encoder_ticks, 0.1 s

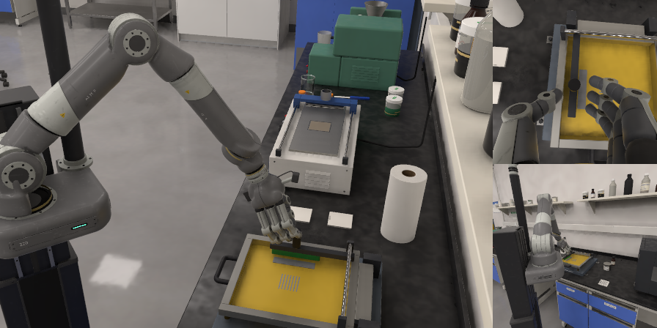R joints -84 44 -7 103 -57 17 169, 267 631 174, 35 35 -87, 72 -70 1, 45, tips 0 -35 175, 30 33 178, 0 33 178, -30 33 178. Torso joints 930. Camera 1235 -118 1083, -73 46 -50, 53 85 1
1088,2544,1963,3220,1395,2239,3976,45,0,-35,175,30,33,178,0,33,178,-30,33,178,930

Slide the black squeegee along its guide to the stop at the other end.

1075,2588,1934,3179,1450,2216,3955,45,0,-35,175,30,33,178,0,33,177,-30,34,178,930
